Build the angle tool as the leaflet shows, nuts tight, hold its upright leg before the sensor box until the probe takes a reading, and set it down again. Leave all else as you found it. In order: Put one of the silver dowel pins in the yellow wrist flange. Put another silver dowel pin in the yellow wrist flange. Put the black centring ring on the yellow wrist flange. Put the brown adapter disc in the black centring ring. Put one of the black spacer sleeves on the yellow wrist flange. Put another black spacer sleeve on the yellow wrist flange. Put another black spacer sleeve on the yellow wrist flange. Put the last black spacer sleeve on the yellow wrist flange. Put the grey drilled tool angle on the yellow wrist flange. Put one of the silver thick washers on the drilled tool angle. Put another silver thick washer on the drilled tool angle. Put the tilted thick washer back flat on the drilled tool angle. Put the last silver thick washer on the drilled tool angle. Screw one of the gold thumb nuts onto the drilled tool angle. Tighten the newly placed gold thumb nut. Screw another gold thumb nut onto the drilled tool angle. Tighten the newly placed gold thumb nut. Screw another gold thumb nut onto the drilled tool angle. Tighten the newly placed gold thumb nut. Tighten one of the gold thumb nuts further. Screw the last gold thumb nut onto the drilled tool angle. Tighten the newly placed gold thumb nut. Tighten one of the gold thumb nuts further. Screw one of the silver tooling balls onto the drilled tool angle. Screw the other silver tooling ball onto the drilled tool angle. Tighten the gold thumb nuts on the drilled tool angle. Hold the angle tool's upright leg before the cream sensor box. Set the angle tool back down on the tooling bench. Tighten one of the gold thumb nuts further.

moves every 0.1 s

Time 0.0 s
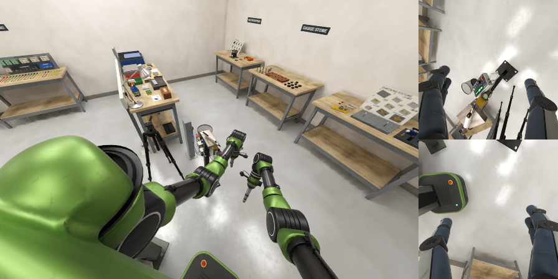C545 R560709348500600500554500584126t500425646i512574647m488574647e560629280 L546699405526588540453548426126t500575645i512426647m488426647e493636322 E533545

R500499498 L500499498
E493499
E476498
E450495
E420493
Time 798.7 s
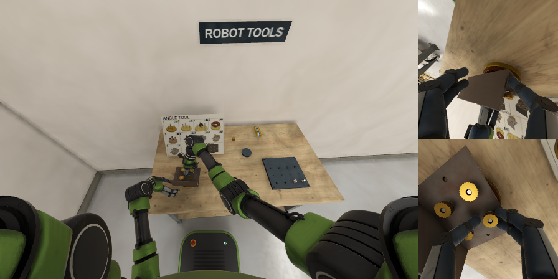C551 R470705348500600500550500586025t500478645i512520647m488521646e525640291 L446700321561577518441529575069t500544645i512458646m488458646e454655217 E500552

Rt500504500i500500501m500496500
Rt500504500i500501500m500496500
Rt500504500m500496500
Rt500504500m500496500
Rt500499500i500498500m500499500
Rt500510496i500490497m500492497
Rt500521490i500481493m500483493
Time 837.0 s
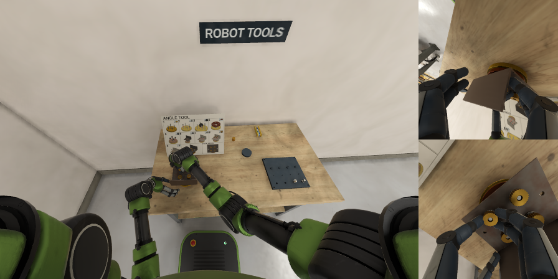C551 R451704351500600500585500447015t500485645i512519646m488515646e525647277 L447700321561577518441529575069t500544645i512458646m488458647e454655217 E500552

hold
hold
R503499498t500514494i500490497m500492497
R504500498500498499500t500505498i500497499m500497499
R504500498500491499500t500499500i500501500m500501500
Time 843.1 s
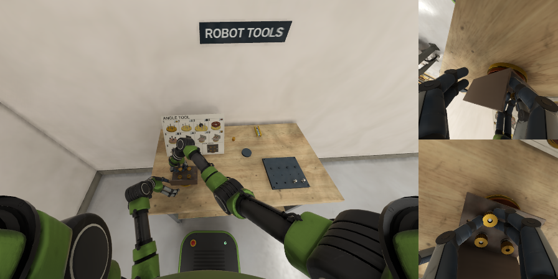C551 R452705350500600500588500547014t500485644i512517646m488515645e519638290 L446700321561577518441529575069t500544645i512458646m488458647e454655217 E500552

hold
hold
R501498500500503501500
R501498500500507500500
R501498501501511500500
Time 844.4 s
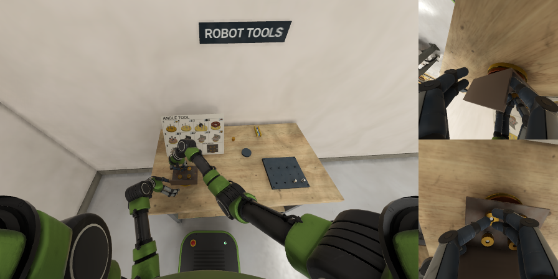C551 R451703351498600500596502527001t500495639i512514646m488513645e521641287 L446701321561577518441529576070t500545646i512458646m488458647e453655218 E500552

hold
hold
Rt500520489
hold
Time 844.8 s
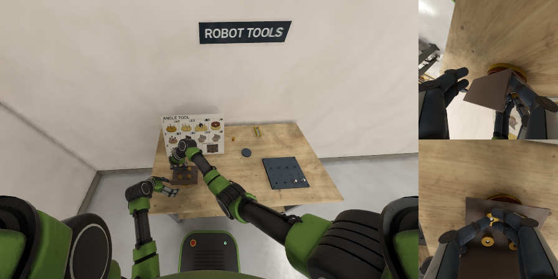C551 R451703351497600500596503527001t500495639i512513645m488513645e521641287 L446701321561577518441529576070t500545646i512458646m488458647e453655218 E500552

hold
Rm500477489
hold
hold
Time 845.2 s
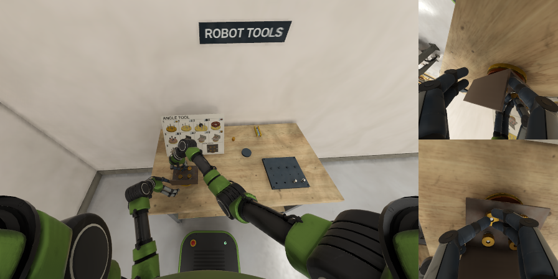C551 R452703351497600499596503527001t500495639i512514645m488513645e522641287 L446701321561577518441529575070t500545645i512458646m488458647e453655218 E500552

hold
hold
hold
hold
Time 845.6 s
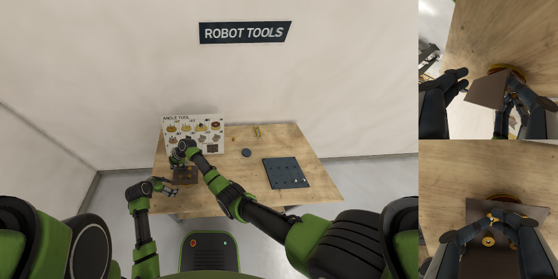C551 R452703351498600500596502527001t500495639i512513645m488513645e521641287 L446700321561578518441529575069t500544645i512458647m488458647e454655218 E500552

Rt500517491i500479490m500479490
Rt500514494i500481492m500482492
Rt500514493i500483492m500483492
R501504498t500505498i500493498m500493498
Rt500499500i500501500m500501500
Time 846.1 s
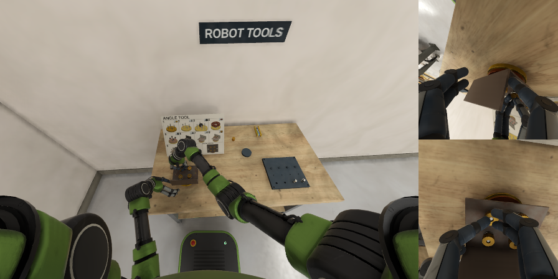C551 R452703352499600500596501527001t500495639i512514646m488513646e521641288 L446700321561578518441529575069t500544645i512458646m488458647e454655218 E500552

R502503498t500495501i500503500m500503500
Rt500493502i500504500m500505500
Rt500486504i500509500m500509500
Rt500480506i500509500m500510500
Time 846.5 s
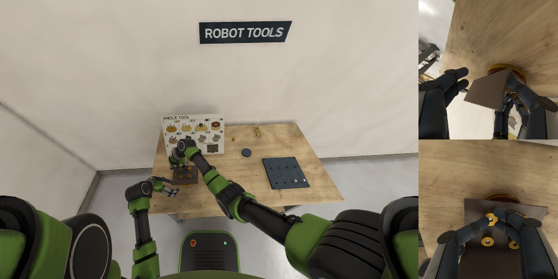C551 R452703351500600500596500527009t500493639i512519646m488519646e521641287 L446700321561577518441529575069t500544645i512458646m488458647e454655217 E500552

Rt500476507m500506500
R500504497t500474507i500503501m500502501
Rt500484504i500500501
Rt500500501
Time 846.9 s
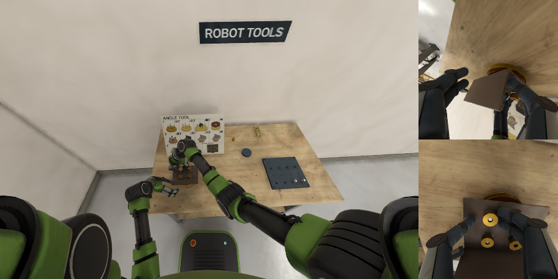C551 R452704351500600500596500527041t500467646i512525647m488525647e521641287 L446700321561577518441529575069t500544645i512458646m488458647e454655217 E500552

Rt500507499
R501502498
R501504498500496500500t500504499
R501504498500486500500t500502500
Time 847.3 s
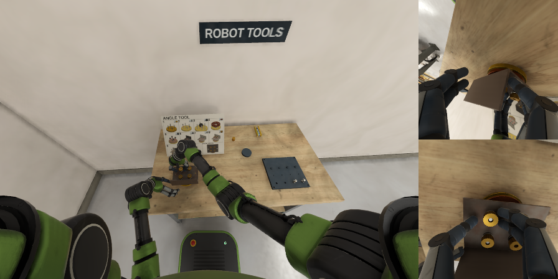C551 R452705351500600500596500528034t500473646i512524647m488524647e521641287 L446700321561577518441529575069t500544645i512458646m488458647e454655217 E500552

R501501498500472500500
R501501498500455500500
R502501498500446500500
R502501497499448500500
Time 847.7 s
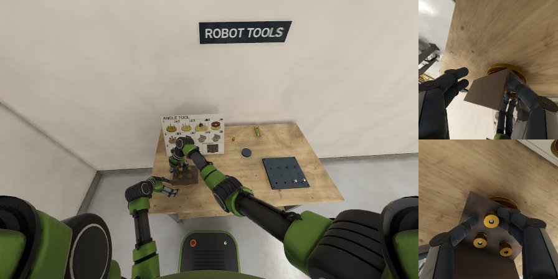C551 R452705351500600501578499562033t500475645i512524647m488524647e517635293 L446700321561577518441529575069t500544645i512458646m488458647e454655217 E500552

R503501497499459500500
R503501497499475500500
hold
R502501498500495500500
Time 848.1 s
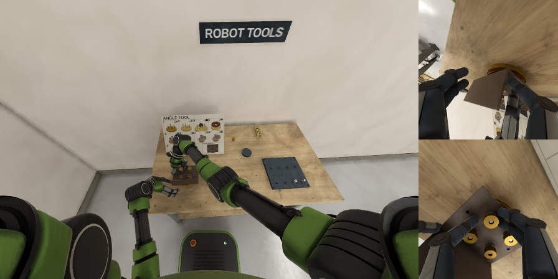C551 R452705350500600500552500585032t500475645i512524647m488524647e513628299 L446701321561577518441529575069t500544645i512458646m488458647e454655217 E500552

hold
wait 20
R502501500
hold
R502501501
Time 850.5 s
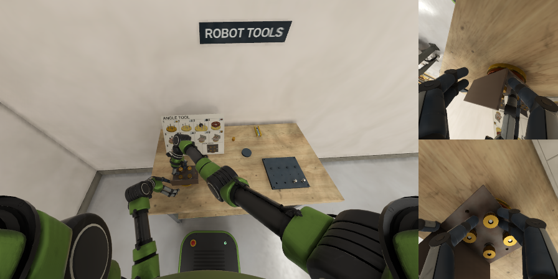C551 R453705350500600500550500587033t500474646i512524647m488524647e512628299 L446700321561577518441529575069t500544645i512458646m488458647e454655217 E500552

R502501500
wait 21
R502500500
hold
hold
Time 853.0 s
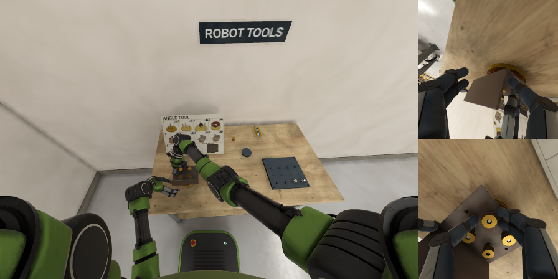C551 R453705351500600500550500587033t500474646i512524647m488524647e512628299 L446700321561577518441529575069t500544645i512458646m488458647e454655217 E500552

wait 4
Rt500504500i500496500m500496500
Rt500505500i500495500m500495500
Rt500505500i500495500m500495500
R501500499500503500500t500505500i500495500m500495500
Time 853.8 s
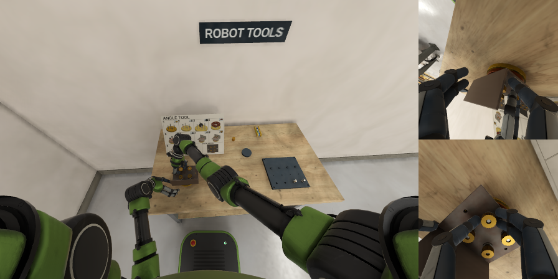C551 R453705351500600500550500587026t500478646i512521647m488521647e512628299 L446700321561577518441529575069t500544645i512458646m488458647e454655217 E500552

R501500499500507500500t500505500i500495500m500495500
R501500499500510500500t500505500i500495500m500495500
R501500499500512500500t500505500i500495500m500495500
R501500499500512500500t500505500i500494500m500494500
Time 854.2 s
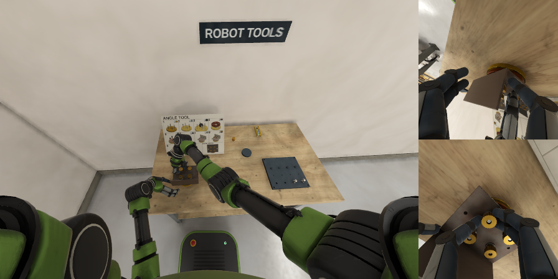C551 R453705351500600500557500582015t500483646i512515647m488516647e514630298 L446700321561577518441529575069t500544645i512458646m488458647e454655217 E500552

R501500499500512500500t500505500i500494500m500494500
Rt500506499i500498499m500493499
Rt500507499m500499499
Rt500503499i500497499m500497499
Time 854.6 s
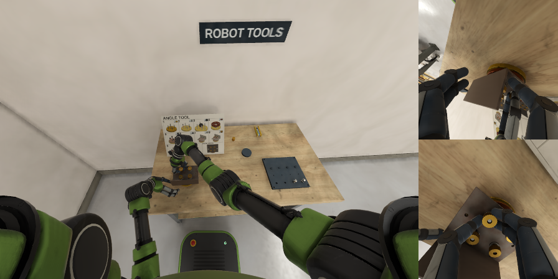C551 R453705351500600500565500576012t500485647i512514647m488514648e515632296 L446700321561577518441529575069t500544645i512458646m488458647e454655218 E500552

Rt500510496i500490497m500491497
Rt500518491i500483494m500484494
Rt500523489i500480492m500481492
Rt500519491i500484493m500484493
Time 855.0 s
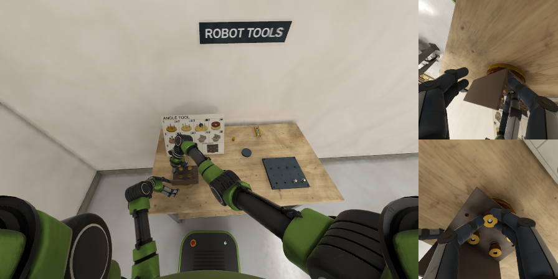C551 R453704351500600500565500576008t500487644i512511647m488513647e515632297 L446700321561577518441529575069t500544645i512458646m488458647e454655218 E500552

Rt500520490i500483492m500482492
Rt500522489i500482491m500480490
Rm500480491
Ri500482492
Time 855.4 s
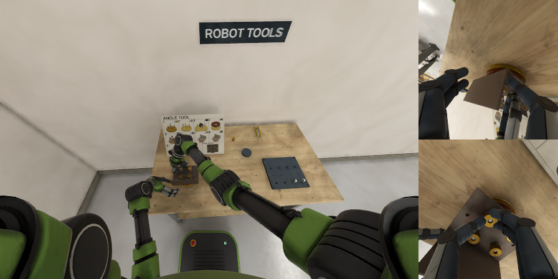C551 R453704351500600500565500576007t500488644i512510646m488513647e515632297 L446701321561577518441529575069t500544645i512458646m488458647e454655218 E500552

Rt500521490
Rt500517492i500486494m500483492
R503504499t500504498i500498498m500495496
Rt500491502i500511501m500507499
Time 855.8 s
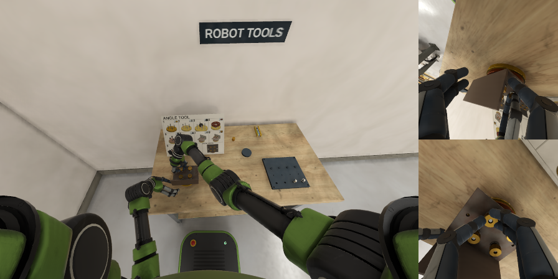C551 R453704351500600500566500576008t500487643i512511646m488514647e515632297 L446701321561577518441529575069t500544645i512458646m488458647e454655218 E500552

Rt500487503i500514501m500510500
Rt500488502i500513501m500510500
hold
Ri500503500m500503500
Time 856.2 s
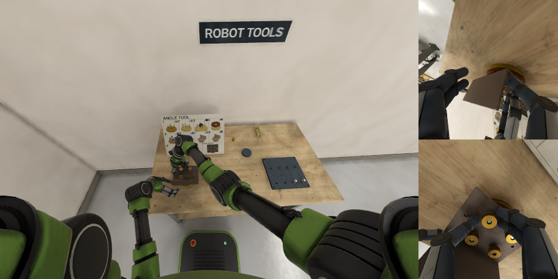C551 R453705351500600500565500576032t500475645i512524646m488524646e515632296 L446700321561577518441529575069t500544645i512458646m488458647e454655217 E500552

Rt500499500
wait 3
R500498499
hold
R500497499500494500500
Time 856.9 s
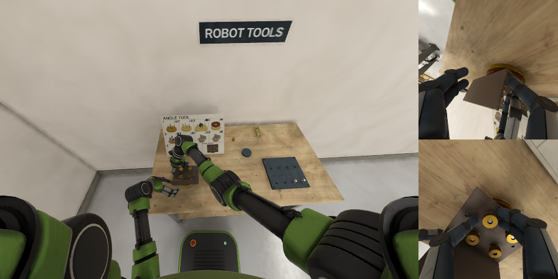C551 R453705351500600500565500576033t500474645i512525646m488525646e515632296 L446700321561577518441529575069t500544645i512458646m488458647e454655217 E500552

R501498499500488500500
R501498499500488500500
hold
hold
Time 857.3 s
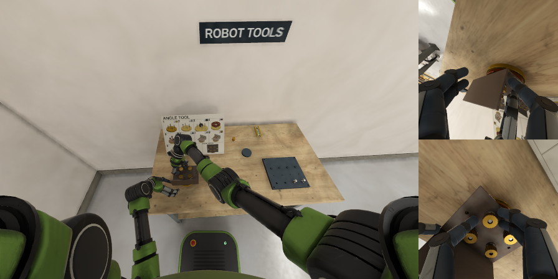C551 R453705351500600500557500582033t500474645i512525646m488525646e514630298 L446700321561577518441529575069t500544645i512458646m488458647e454655217 E500552

hold
hold
R502499498
hold
R502499498
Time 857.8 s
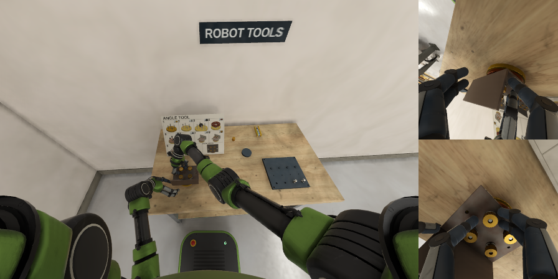C551 R453705350500600500556500583033t500474645i512525646m488525646e514630298 L446700321561577518441529575069t500544645i512458646m488458647e454655217 E500552

hold
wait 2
Rt500505500i500495500m500495500
hold
Rt500505500m500495500
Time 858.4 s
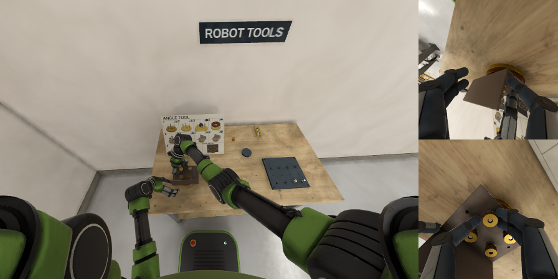C551 R453705350500600500556500583025t500478645i512521646m488521646e514630297 L446700321561577518441529575069t500544645i512458647m488458647e454655217 E500552

Rt500505500i500495500m500495500
Rt500505500i500495500m500495500
Rt500505500i500501500m500495500
Rt500505500i500501500m500501500
Rt500506498i500494498m500495498
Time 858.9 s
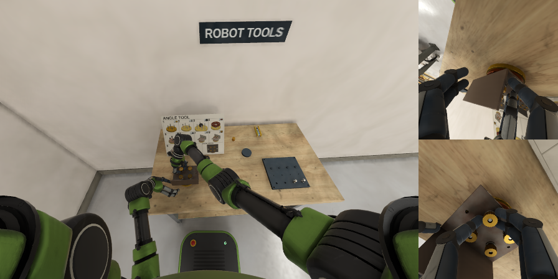C551 R453704350500600500556500583019t500483646i512520647m488518647e514630297 L446700321561577518441529575069t500544645i512458646m488458647e454655217 E500552

Rt500511495i500488496m500490496
Rt500512495i500486496m500488496
R501499499500502500500t500512495m500488496
R501498499500507500500
R501498499500512500500
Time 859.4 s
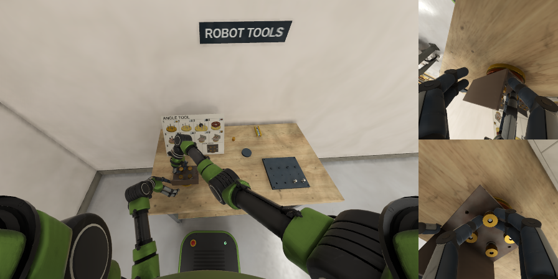C551 R453705350501600500558500581016t500485645i512518647m488517646e514630297 L446701321561577518441529575069t500544645i512458646m488458647e454655217 E500552

R501498499500516501500
R501498499501518501500t500514494i500486495m500487496
R501498499501519500500t500516493i500485495m500486495
R500499499500519500500t500517492i500484494m500485495
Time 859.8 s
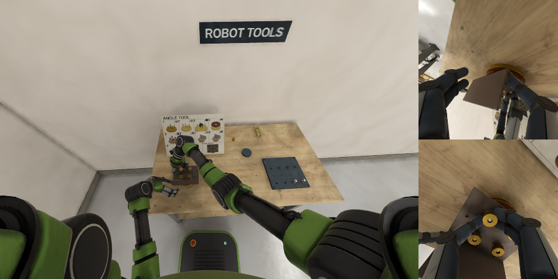C551 R453705350500600500573500568015t500484645i512518647m488516646e517634294 L446700321561577518441529575069t500544645i512458646m488458647e454655217 E500552

R501498499500518500500
R501498500500514501500
hold
hold
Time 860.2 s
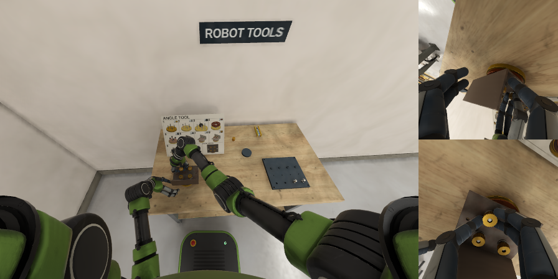C551 R453705351500600500582500557015t500484645i512518647m488516646e519637292 L446700321561577518441529575069t500544645i512458646m488458647e454655217 E500552

R501498499500502500500
hold
hold
hold
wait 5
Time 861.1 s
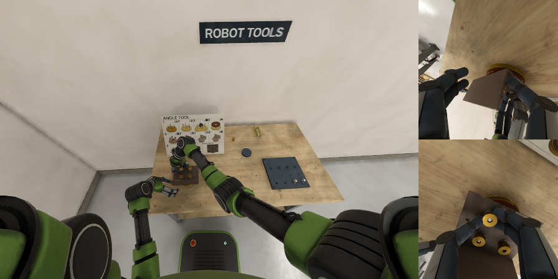C551 R453705350500600500583500556015t500484645i512518647m488516646e519637291 L446700321561577518441529575069t500544645i512458646m488458647e454655217 E500552

R501497500500505500500
R501497500500511500500
R502497500500516500500
R502497499501517500500
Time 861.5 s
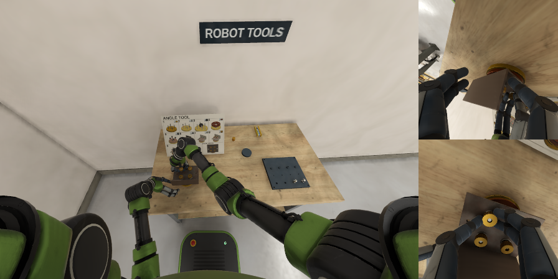C551 R454704351501600499588500547015t500484645i512517647m488516646e520638290 L446701321561577518441529575069t500544645i512458646m488458647e454655217 E500552

R502497499501512501500
hold
R501497499500503501500
hold
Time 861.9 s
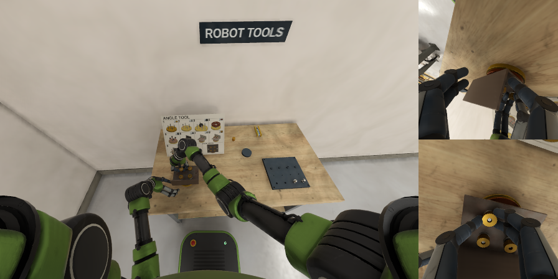C551 R454704351500600500592500540015t500484645i512517647m488515646e521640288 L447700321561577518441529575069t500544645i512458646m488458647e454655217 E500552

R501498499500501500500
hold
hold
R501498499500506500500
R501498499500511500500
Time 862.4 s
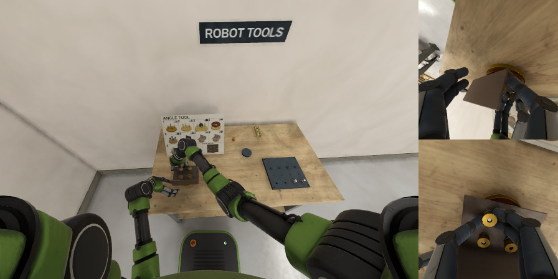C551 R453704351500600500593500537015t500484645i512517647m488515646e521640288 L446701321561577518441529575069t500544645i512458646m488458647e454655217 E500552

R501498499500516500500
R501498499500516500500
R501498499500512500500
hold
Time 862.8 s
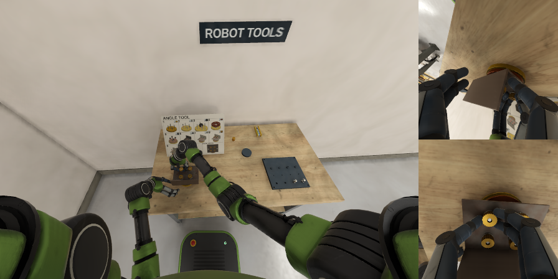C551 R453704351500600500597500523015t500484645i512517647m488515646e522642286 L446701321561577518441529575069t500544645i512458646m488458647e454655217 E500552

hold
hold
hold
R501498499500506500500
R501498500500512500500
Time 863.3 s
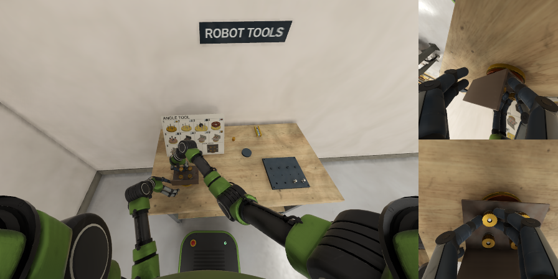C551 R453705351501600500598500521015t500484645i512517647m488515646e523642285 L446701321561577518441529575069t500544645i512458646m488458647e454655217 E500552

R501497500501516500500
R501497500501517501500
R501497500501513501500
hold
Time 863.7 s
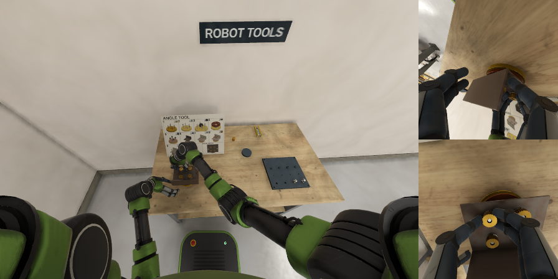C551 R453704351500600500600500506015t500484645i512516646m488516647e524644283 L446701321561577518441529575069t500544645i512458646m488458647e454655217 E500552

hold
R501497499500501500500
hold
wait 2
R501498499500506500500
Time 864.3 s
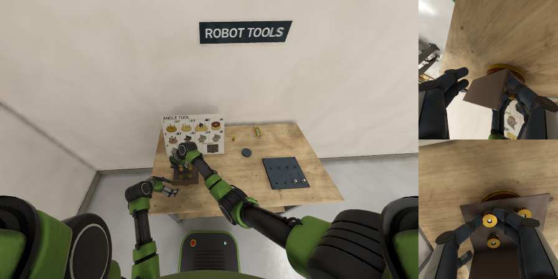C551 R453704351500600500600500502015t500484645i512516646m488516647e524644283 L446701321561577518441529575069t500544645i512458647m488458647e454655217 E500552

R501498498500511500500
R501498499500516500500
R501497499500517500500t500518492i500487495m500485494
hold
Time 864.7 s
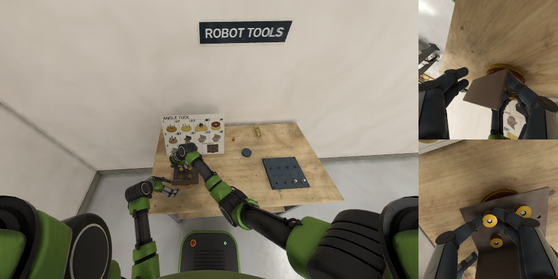C551 R453704351500600499599500489015t500484645i512516646m488516647e524645281 L446701321561577518441529575069t500544645i512458646m488458647e454655217 E500552

hold
R501498499501503500500
hold
hold
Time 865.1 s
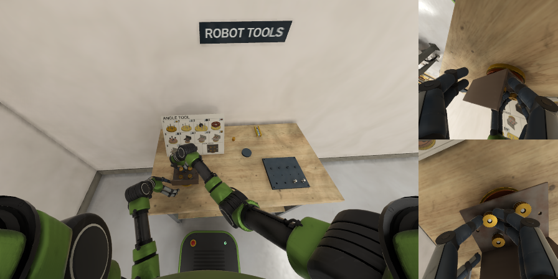C551 R453704351500600500599500483015t500484645i512516646m488516647e525646281 L446701321561577518441529575069t500544645i512458646m488458647e454655217 E500552

hold
R501497499500506500500
R501497499500512500500
R501497499500516500500
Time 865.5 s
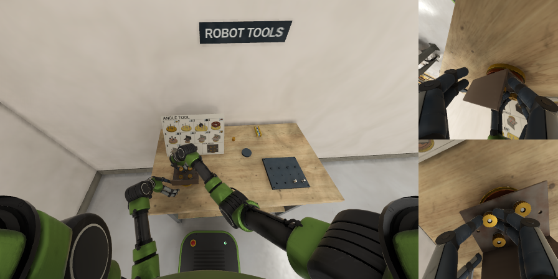C551 R453704351501600500598499479015t500484645i512516646m488516647e525646280 L446701321561577518441529575069t500544645i512458646m488458647e454655217 E500552

R502497498500517500500
R501497498500513501500
hold
hold
